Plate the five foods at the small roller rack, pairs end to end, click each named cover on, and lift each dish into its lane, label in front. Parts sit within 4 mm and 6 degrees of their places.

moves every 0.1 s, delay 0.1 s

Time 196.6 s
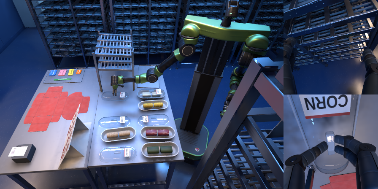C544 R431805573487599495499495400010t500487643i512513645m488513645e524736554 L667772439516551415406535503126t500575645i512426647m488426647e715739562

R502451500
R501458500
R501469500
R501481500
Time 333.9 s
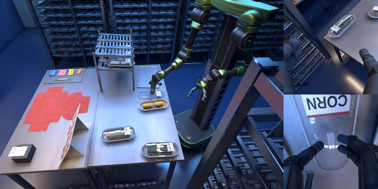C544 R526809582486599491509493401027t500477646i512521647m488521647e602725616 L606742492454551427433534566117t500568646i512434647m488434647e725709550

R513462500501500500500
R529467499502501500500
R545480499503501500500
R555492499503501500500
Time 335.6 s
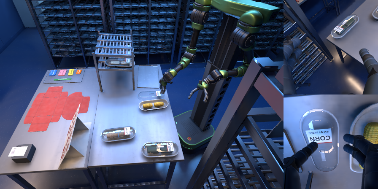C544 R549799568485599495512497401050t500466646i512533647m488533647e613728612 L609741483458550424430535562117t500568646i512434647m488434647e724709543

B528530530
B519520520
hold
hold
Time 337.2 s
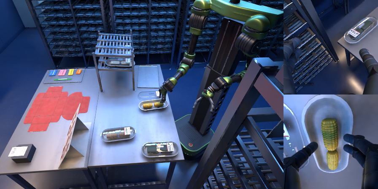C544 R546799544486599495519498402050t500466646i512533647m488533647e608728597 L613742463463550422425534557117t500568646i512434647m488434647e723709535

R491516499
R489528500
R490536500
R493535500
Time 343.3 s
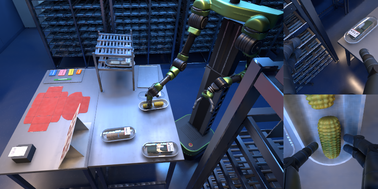C544 R515812538485599496513498401049t500466645i512532646m488532646e583720576 L612742462463551422425534557117t500568646i512434647m488434647e723709535

R501508501500500500500
hold
Rt500504500i500496500m500496500
Rt500512500i500488500m500488500
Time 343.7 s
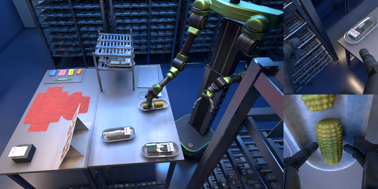C544 R515814538485599496513498401046t500468645i512531647m488531647e582720575 L613742462463551422425534557117t500568646i512434647m488434647e724709535

Rt500506500i500495500m500495500
Rt500502499
Rt500505498i500497499m500496499
Rt500508497i500495498m500495498
R501499501
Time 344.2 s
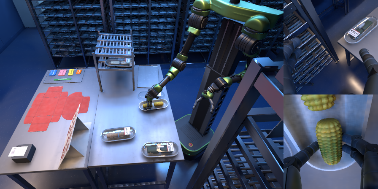C544 R515814538485599496513498401041t500470645i512529647m488529647e582720575 L613742462463551422425534557117t500568646i512434647m488434647e723709535

R502497501500499500500t500509498i500493498m500492498
R503496501
R505496502500497500500t500508499i500492499
R507497504500495500500
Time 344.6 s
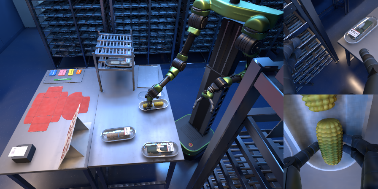C544 R515814538486599496514498401040t500471645i512529646m488529646e583720576 L613742462463551422425534557117t500568646i512434647m488434647e723709535

hold
R505500503500497500500
R502501501
R502502501
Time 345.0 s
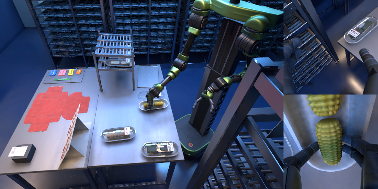C544 R517813539486599495518498402040t500471645i512528647m488528646e586721577 L613742462463551422425534557117t500568646i512434647m488434647e723709535

hold
hold
hold
Rt500507499i500495499m500495499
Rt500502500i500498500m500498500
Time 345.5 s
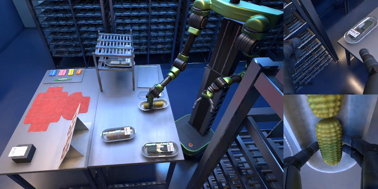C544 R517814539486599495518498402040t500471645i512528647m488528646e586721577 L613742462463551422425534557117t500568646i512434647m488434647e723709535

Rt500499500i500501500m500501500
Rt500498500i500502500m500502500
Rt500497500i500504500m500503500
Rt500497500m500503500
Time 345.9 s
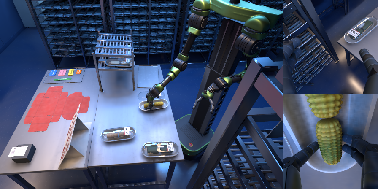C544 R517814539486599496518498402045t500468646i512530647m488530647e586721577 L613742462463551422425534557117t500568646i512434647m488434647e723709535

hold
hold
R501498501
R501490501
R501480502t500504500i500495500m500496500
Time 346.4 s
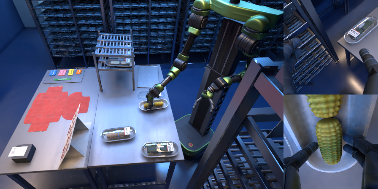C544 R517813539486599495518498402049t500466646i512532647m488532647e586722578 L612742462463551422425534557117t500568646i512434647m488434647e723709535

R503466509t500505500m500495500
R506458520499501501500t500505500i500494500m500495500
R511465538499503502500t500502500i500499500m500499500
R515479555499504502500t500504499i500496499m500497499
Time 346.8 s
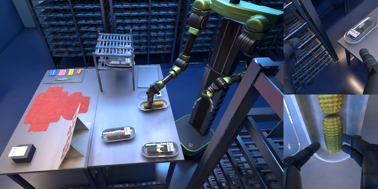C544 R518802544485599495517497402039t500471646i512527647m488528647e593725585 L613742462463551422425534557117t500568646i512434647m488434647e723709535

R518492566499505502500t500503500i500498500m500497500
R519499571498505502500t500503499i500497499
R519502570498505502500t500505499i500495499m500496499
R519503565499504503500t500500501i500499500m500499500
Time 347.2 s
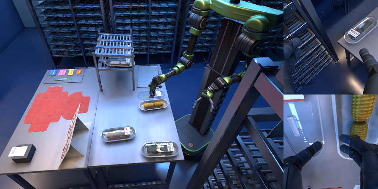C544 R525800569482598493511495401031t500476645i512523646m488524646e607728598 L613742463463550422425534557117t500568646i512434647m488434647e723709535

R515502553499503502500t500499501i500501501
R512501539500502502500i500502501
R507500523500502501500
R504501512
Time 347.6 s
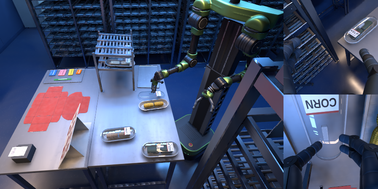C544 R528801580481598493509495401033t500474646i512524647m488525646e617728604 L613742463463550422425534557117t500568646i512434647m488434647e723709535

hold
hold
hold
hold
R497504500
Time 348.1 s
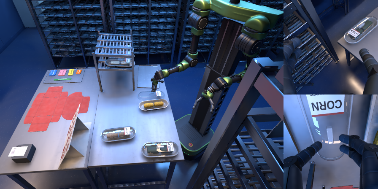C544 R528801582480598493508495400034t500474646i512524647m488525646e617728604 L613742463463551422425534557117t500568646i512434647m488434647e723709535

R493511499
R492520499
R493526499
R496526500
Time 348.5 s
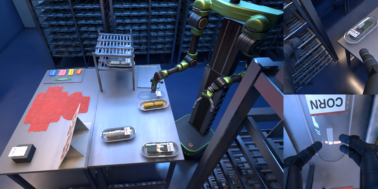C544 R526806581480598493508495400034t500474646i512524647m488525646e614729603 L613742463463551422425534557117t500568646i512434647m488434647e723709535

R498521500
R500513500
hold
hold
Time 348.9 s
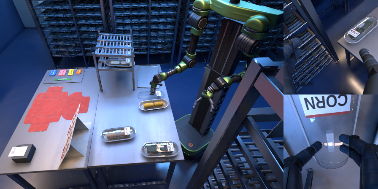C544 R525812581480598493508495400033t500474646i512524647m488525646e612729602 L613742463463551422425534557117t500568646i512434647m488434647e723709535

Rt500505500i500495500m500496500
hold
Rt500506500i500494500m500495500
Rt500506500i500494500m500495500
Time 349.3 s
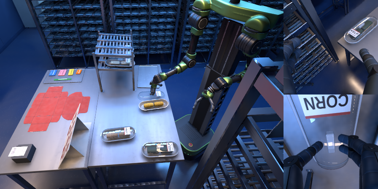C544 R526812581480598493508495400027t500478646i512521647m488522646e612729602 L613742463463551422425534557117t500568646i512434647m488434647e723709535

Rt500505500i500494500
Rt500506500i500494500m500495500
Rt500506500i500494500m500495500
Rt500506500i500494500
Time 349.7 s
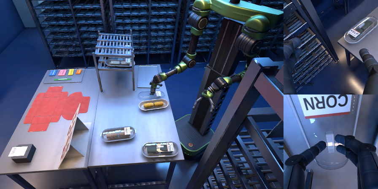C544 R526812581480598493508495400015t500484646i512515647m488517646e612729602 L613742463463551422425534557117t500568646i512434647m488434647e723709535

Rt500500499i500499499m500495500
Rt500507497i500494498m500496499
Rt500518491i500486494m500488495
Rt500527486i500479491m500482492
Rt500527485i500479490m500481491
Rt500526486i500479490
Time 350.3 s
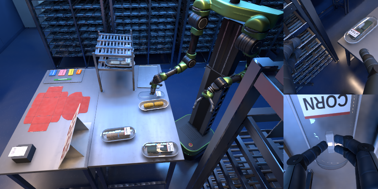C544 R526812581481598493508495400010t500487645i512513646m488513646e612729602 L613742463463551422425534557117t500568646i512434647m488434647e723709535

Rt500526486i500478490m500481491
Rt500527486m500480491
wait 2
R500492501
R500483501
R500469500
R500457497
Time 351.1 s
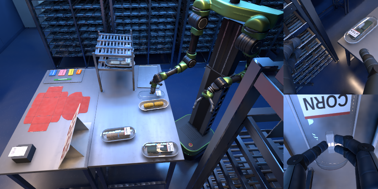C544 R526808581480598493508495400010t500487645i512513646m488514646e613729602 L613742463463551422425534557117t500568646i512434647m488434647e723709535

R502452486500499500500
R504453473500498500500
R505466458500496500500
R506479447500496500500
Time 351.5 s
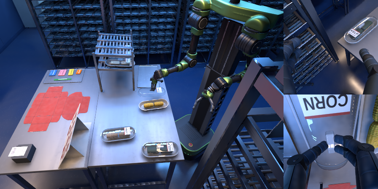C544 R526793574480598493510495401010t500487645i512513646m488514646e614729603 L613742463463550422425534557117t500568646i512434647m488434647e723709535

R507491440500495500500
R507496438500495500500
R508498440500495499500
R508498445499496499500
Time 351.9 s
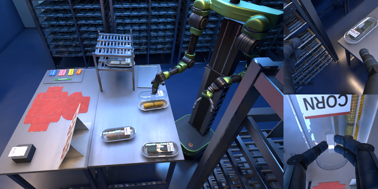C544 R528791555480598493516496401010t500487645i512513646m488514646e607728597 L613742462464551422425534557117t500568646i512434647m488434647e723709535

R507499456499496499500t500525487m500479490
R505499468
R503499481
hold
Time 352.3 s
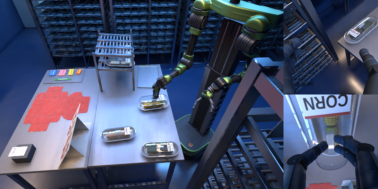C544 R530791542481598492519495402010t500487645i512513646m488514646e603728592 L613742462463551422425534557117t500568646i512434647m488434647e723709535

hold
hold
hold
R500505501499499500500
R500511501498499500500
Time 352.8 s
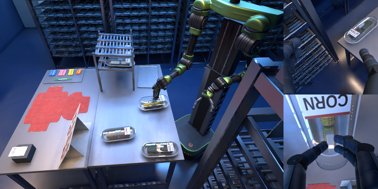C544 R530791541482598491519495402010t500487645i512513646m488514646e602728592 L613742462463551422425534557117t500568646i512434647m488434647e723709535

R500519502497500500500
R500523502497500500500
R500523502
R500518501
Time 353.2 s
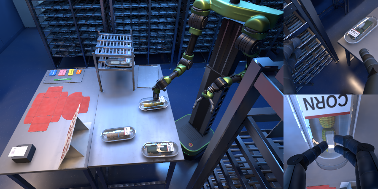C544 R530797541482598489520492402010t500487645i512513646m488514646e603728592 L613742462463551422425534557117t500568646i512434647m488434647e723709535

R500511500
hold
hold
R501500501
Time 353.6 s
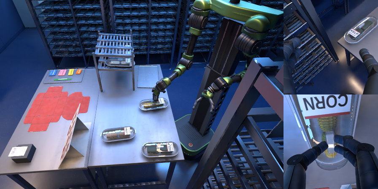C544 R530801542482598488520492402010t500487645i512513646m488514646e602728592 L613742462463551422425534557117t500568646i512434647m488434647e723709535

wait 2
R501503501
R501506501
R501509501500500499500
R501509501
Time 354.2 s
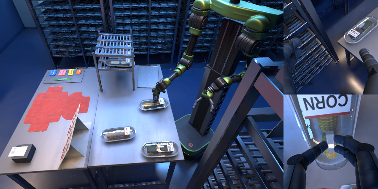C544 R530802542482598488520492402010t500487645i512513646m488514646e602728591 L613742462463551422425534557117t500568646i512434647m488434647e723709535

R501510501m500478489
R501513501
R501516501
R501518501t500527485i500477490m500480491
